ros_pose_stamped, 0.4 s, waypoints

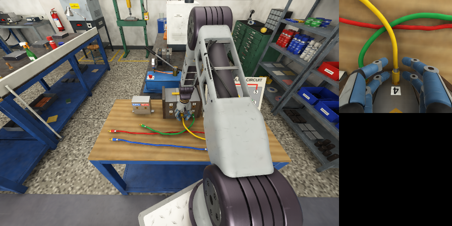R 706 -196 877, 0 0 -100, 34 94 0, 30, tips 18 -23 146, 18 22 146, -18 22 146, -18 -22 146. Base. Head -25 45. Camera 175 156 1547, 64 -30 -71, -42 -91 0
pose: {position: {x: 0.7060, y: -0.1959, z: 0.8768}, orientation: {x: 0.175, y: 0.985, z: 0.000, w: 0.001}}
gripper: {position: 0.0295}
thumb: {thumb_x: 0.0183, thumb_y: -0.0235, thumb_z: 0.1461}
index: {index_x: 0.0184, index_y: 0.0221, index_z: 0.1462}
middle: {middle_x: -0.0184, middle_y: 0.0225, middle_z: 0.1461}
ring: {ring_x: -0.0184, ring_y: -0.0222, ring_z: 0.1458}
base: {forward: 0.0000, left: 0.0000, turn_left: 0.000}
head: {pan: -0.437, tilt: 0.785}

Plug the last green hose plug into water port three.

pose: {position: {x: 0.7049, y: -0.1955, z: 0.8801}, orientation: {x: 0.175, y: 0.985, z: 0.000, w: 0.001}}
gripper: {position: 0.0347}
thumb: {thumb_x: 0.0183, thumb_y: -0.0255, thumb_z: 0.1471}
index: {index_x: 0.0184, index_y: 0.0256, index_z: 0.1468}
middle: {middle_x: -0.0184, middle_y: 0.0257, middle_z: 0.1466}
ring: {ring_x: -0.0184, ring_y: -0.0252, ring_z: 0.1464}
head: {pan: -0.439, tilt: 0.785}
